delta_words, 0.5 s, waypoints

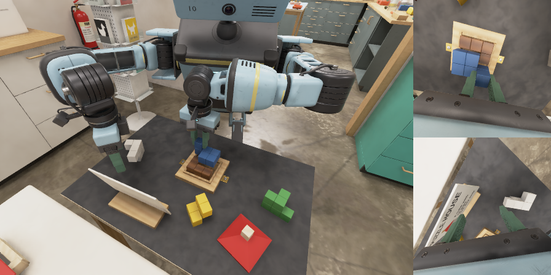R -228 383 351, 0 100 0, -39 0 92, 77. L -13 424 455, 0 100 0, -90 0 44, 26. Base. Camera 523, 1 66 75, 100 -2 0

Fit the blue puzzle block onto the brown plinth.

R right 0 L down 5 tipaway 0 close 11
